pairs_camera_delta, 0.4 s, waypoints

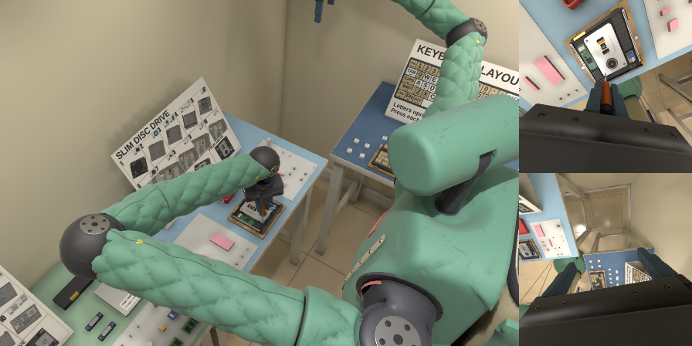R 212 -531 1395, 0 63 78, 44 -70 57, 110. L 10 102 1304, 0 62 78, 96 -21 17, 15. Camera 1978, 0 -63 -78

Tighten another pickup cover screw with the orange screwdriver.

R: position x=+0 y=+0 z=+0 | L: position x=+1 y=+1 z=+1 rotation rx=-0.3 ry=+25.9 rz=+32.2 grip=-7
